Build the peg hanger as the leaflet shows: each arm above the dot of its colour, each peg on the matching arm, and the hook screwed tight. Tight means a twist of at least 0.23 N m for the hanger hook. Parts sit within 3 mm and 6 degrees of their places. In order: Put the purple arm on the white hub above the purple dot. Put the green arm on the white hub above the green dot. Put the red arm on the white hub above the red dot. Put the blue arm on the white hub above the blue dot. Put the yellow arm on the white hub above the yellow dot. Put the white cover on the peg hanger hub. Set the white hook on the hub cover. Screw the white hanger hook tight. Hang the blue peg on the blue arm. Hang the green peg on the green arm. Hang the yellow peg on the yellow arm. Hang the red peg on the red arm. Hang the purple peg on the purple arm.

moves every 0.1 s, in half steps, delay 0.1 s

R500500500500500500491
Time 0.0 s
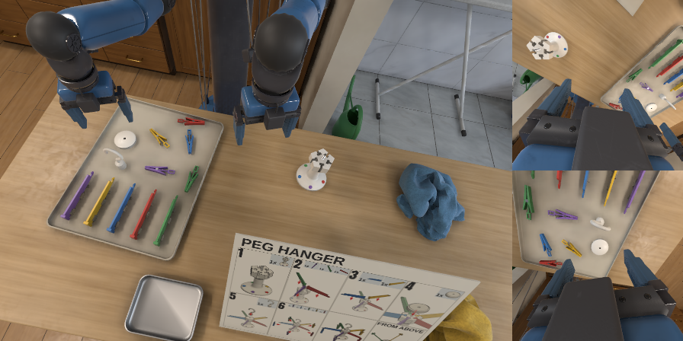C563 R422647354500600500403500477094e446613426 L513627334500600500403500477094e537592406

R496502492498502500500 L508504502498500500500
R487506480496508500471 L520510501494502502500
R477514465494514502500 L540522503496504502500
R466520447490520502460 L558534506502504500496
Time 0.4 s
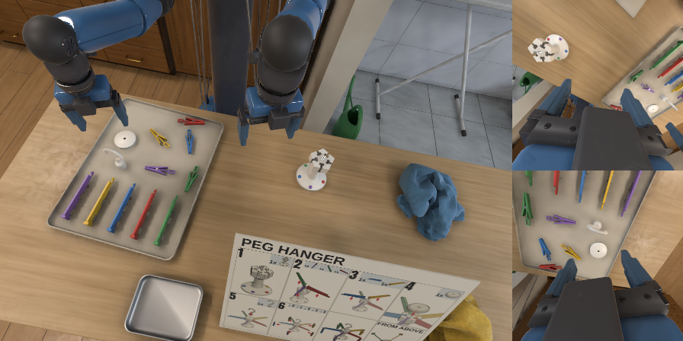C563 R419649349499600497402499482070e445612423 L518630334499600498402499478094e540595409

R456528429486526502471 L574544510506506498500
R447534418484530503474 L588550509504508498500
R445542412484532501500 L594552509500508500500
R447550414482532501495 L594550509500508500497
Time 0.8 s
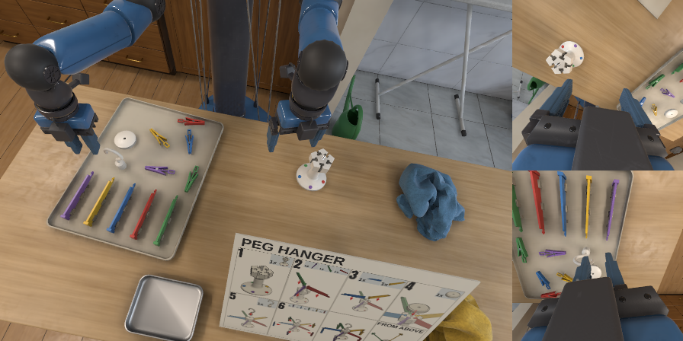C563 R408657332497599487400497504030e440610413 L536640336500600500401500484090e548599413

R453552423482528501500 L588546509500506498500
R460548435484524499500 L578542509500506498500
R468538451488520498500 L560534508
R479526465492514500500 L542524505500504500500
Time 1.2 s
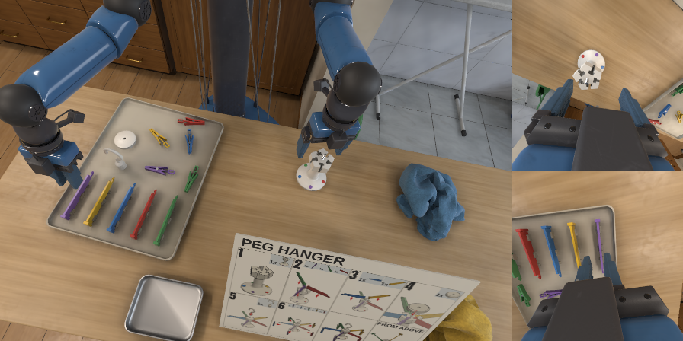C563 R399668318495597478403500523024e435606403 L553650338500600500401500488087e554601417

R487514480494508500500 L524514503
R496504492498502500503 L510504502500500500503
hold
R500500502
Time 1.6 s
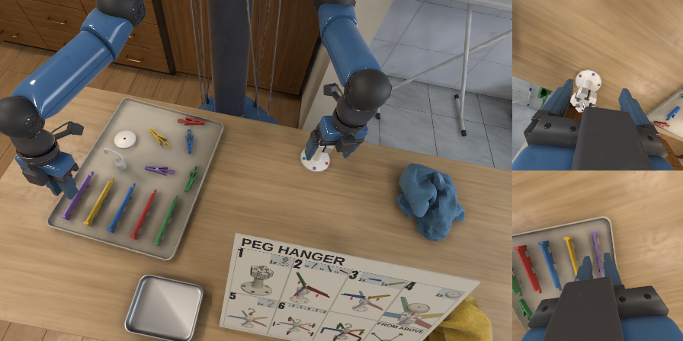C563 R398669315494597476403500526027e434604401 L557651338500600501401500489088e556602417

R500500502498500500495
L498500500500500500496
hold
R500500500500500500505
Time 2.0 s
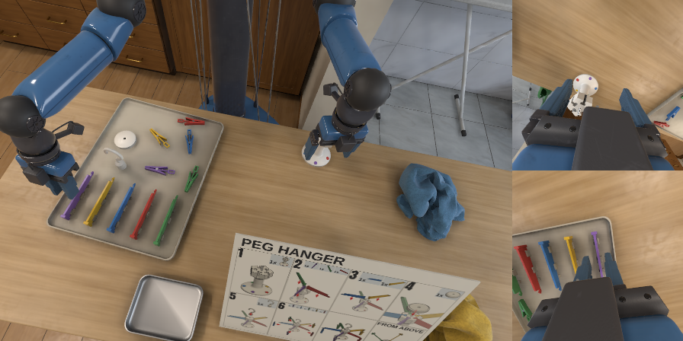C563 R398669315494597475403500526022e434605402 L556652338500600501401500489090e555602417

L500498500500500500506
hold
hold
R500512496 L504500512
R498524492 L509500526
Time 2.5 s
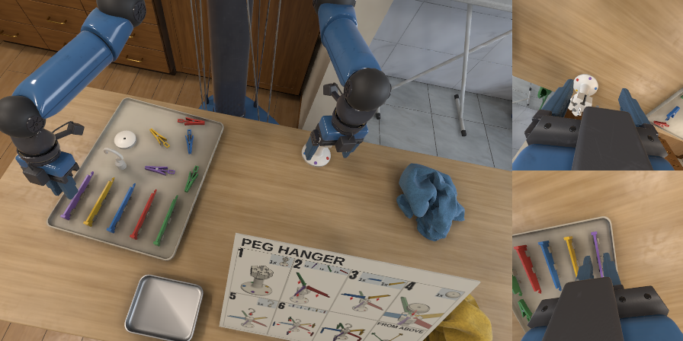C563 R398670315494597475403500526022e434604401 L556651338500600501401500489086e556602418

R498532490 L513500544
R500534492 L516500558
R500530496 L518500563
R500524500500500500478 L520500559500502500500
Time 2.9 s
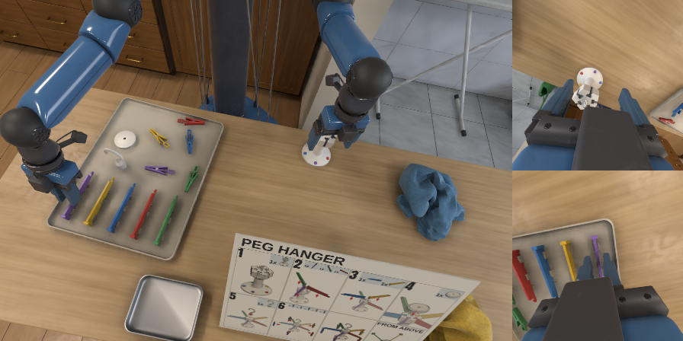C563 R397676313494597476403500526022e433603399 L559651347500600500401500489086e556606425

R500512502 L516500548
R500504500 L509500532
R500500500 L505500516
hold
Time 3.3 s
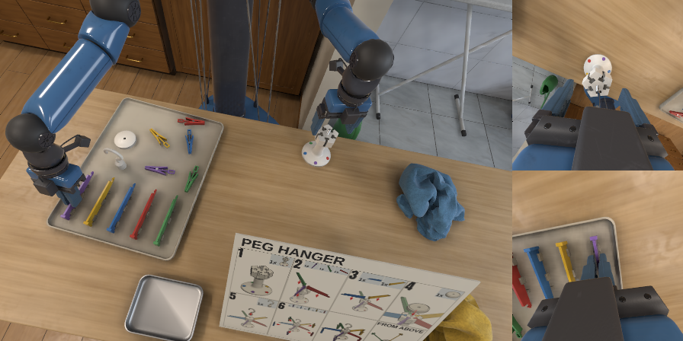C563 R397680313494597476403500526004e432603398 L562651358500600500401500490086e557609435

hold
hold
hold
hold
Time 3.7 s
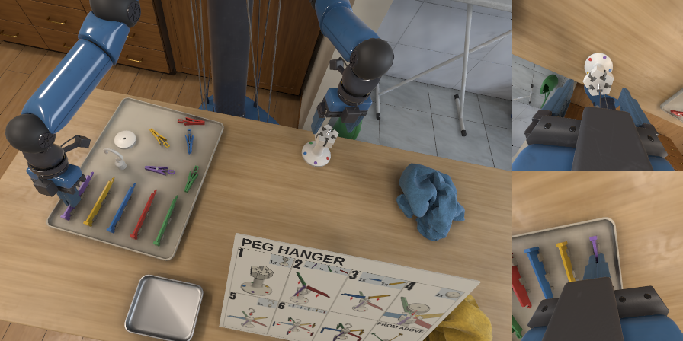C563 R397680313494597476403500526004e432603398 L562651358500600500401500490086e557609435

hold
R500496500
R500484500
R500470500
R500464500
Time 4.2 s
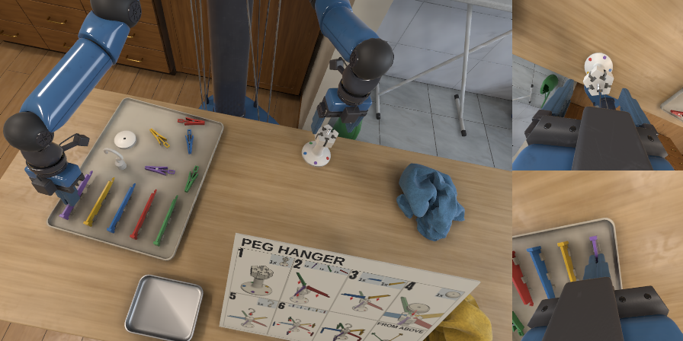C563 R397676313494597476403500526004e433603399 L562651358500600501401500490086e557609435

R502466500
R502480500
hold
R498500500
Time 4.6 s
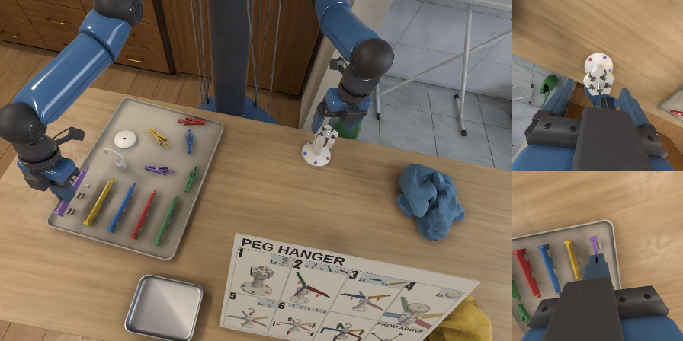C563 R398672313494597476403500526004e433603399 L562651358500600500401500490086e557609435

L500500500
hold
hold
L500514502
L500528502
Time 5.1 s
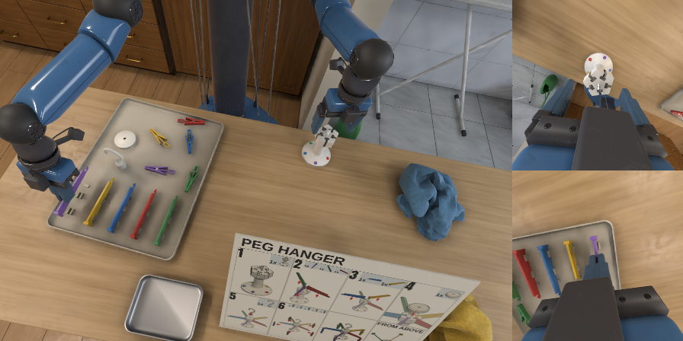C563 R397672313494597476403500526004e433603399 L562652358500600500401500490086e557609435

L500536502
L500538502
L500536502
L500530500
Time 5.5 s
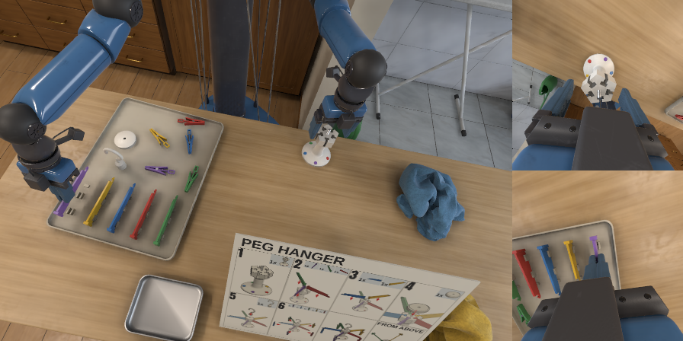C563 R397672313494597476403500526004e433603399 L562660358500600501401500490086e557610437

L500518500
hold
hold
L500498500498500500460
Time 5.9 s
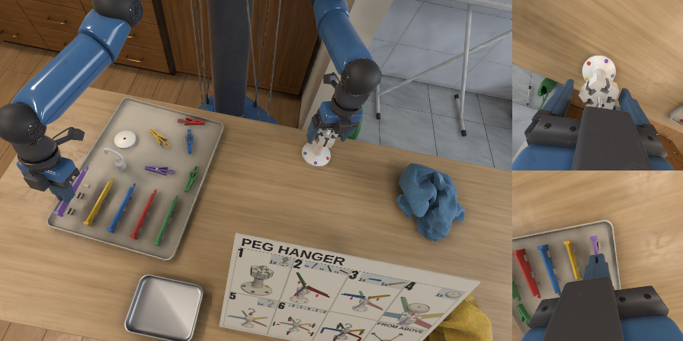C563 R397672313494597476403500526004e433603399 L562663358500600501401500490086e557610437

L500498500498500500460
L500498500500500500460
hold
hold
